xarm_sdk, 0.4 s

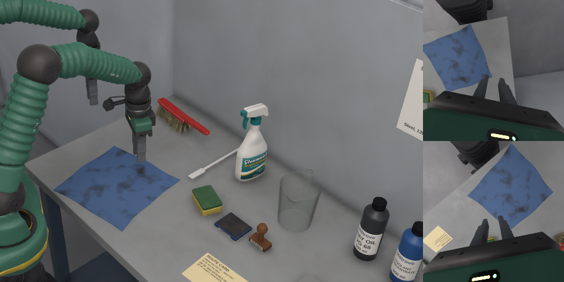R 491 -160 1062, -1 0 -100, 39 92 -1, 28. L 533 125 1092, -1 0 -100, 39 92 -1, 28. Base. Camera -319 -1213 2130, 58 55 -61, 72 -70 5
right.set_servo_cartesian([490.7, -160.3, 1062.5, -179.6, -0.5, 157.1])
right.set_gripper_position(214)
left.set_servo_cartesian([533.3, 125.1, 1091.5, -179.5, -0.6, 157.1])
left.set_gripper_position(215)
base.move(0.0, 0.0, 0.0)

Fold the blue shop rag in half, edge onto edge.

right.set_servo_cartesian([541.4, -148.9, 1033.1, -179.3, -0.2, 140.0])
left.set_servo_cartesian([557.8, 101.9, 1046.2, -179.5, -0.1, 139.8])
base.move(0.2, -0.1, 0.0)
